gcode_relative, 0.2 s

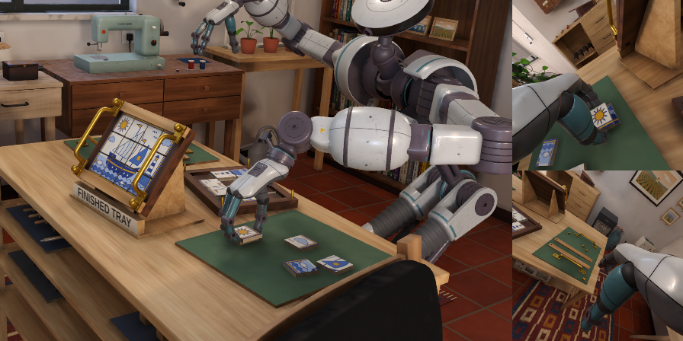R 560 -430 294, 0 0 -100, 98 21 0, 119, tips 21 -14 152, 30 130 154, 6 130 155. L 774 462 38, 1 1 -100, -94 -33 -1, 60, tips 21 -17 153, 30 -97 154, 5 -98 154. Base. Camera 1341 1846 693, -37 -87 -32, -93 36 8

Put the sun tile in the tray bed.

T2 G91 G1 X0.0 Y0.0 Z-1.5 A0.0 B0.0 C0.0 S49.7
T2 M100 (thumb) 0.0 -5.0 0.0
T2 M100 (index) 0.1 4.8 0.0
T2 M100 (middle) -0.1 4.3 0.0
